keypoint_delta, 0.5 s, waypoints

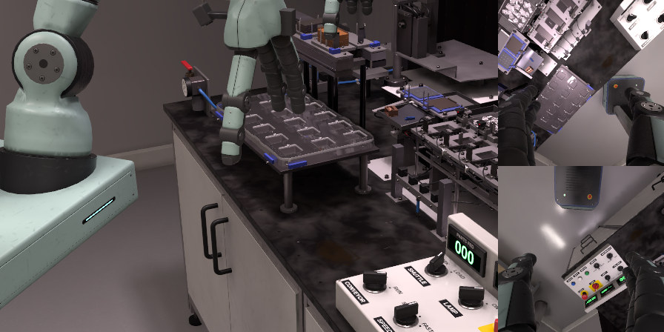R -2 389 980, 0 100 0, 43 0 91, 152, tips 0 -92 177, 15 90 178, -15 90 178. L 163 378 1470, 0 100 0, -41 0 -91, 152, tips 0 89 177, 15 -88 178, -15 -88 178. Camera 682, -2 42 91, 100 5 0

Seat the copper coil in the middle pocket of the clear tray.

R500500500 L537565575550500519456500480t500484500i500520500m500520500
